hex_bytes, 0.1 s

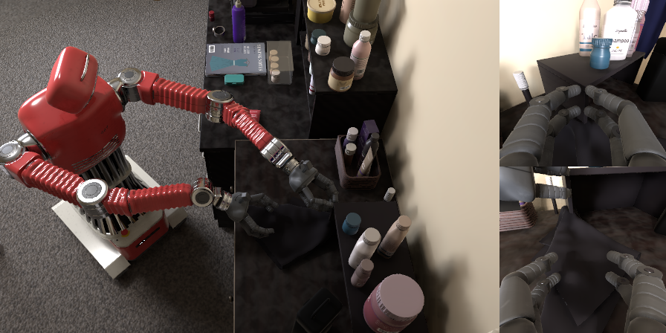R 58 1242 633, 88 44 -17, -19 0 -98, 74, tips 18 -45 147, 18 45 147, -18 45 147, -18 -45 147. L 240 1157 644, 70 21 -68, -70 1 -72, 5, tips 19 11 147, 18 -11 147, -18 -10 146, -18 10 146. Camera 1300, 0 83 56, 100 0 0

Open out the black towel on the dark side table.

80080080080080080051C800800800800800800800800800800800800800800800800800800F59800800800800800800800800800800800800
